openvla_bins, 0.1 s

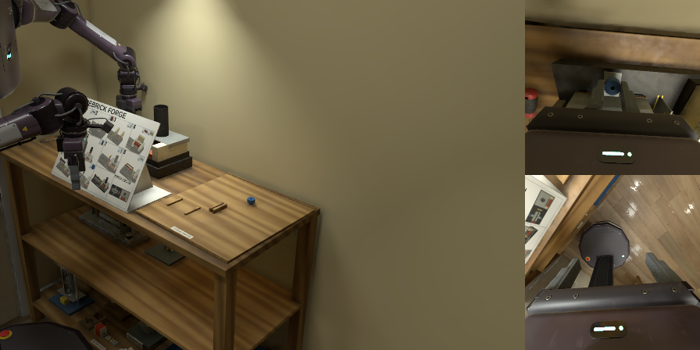R -503 3 1354, -6 91 41, 21 41 -89, 110. L -549 -205 2049, -6 91 41, 78 30 -55, 25. Base. Camera 776, 6 -91 -41

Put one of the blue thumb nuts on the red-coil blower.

128 128 128 128 128 128 255 128 129 129 128 128 128 0 128 128 128
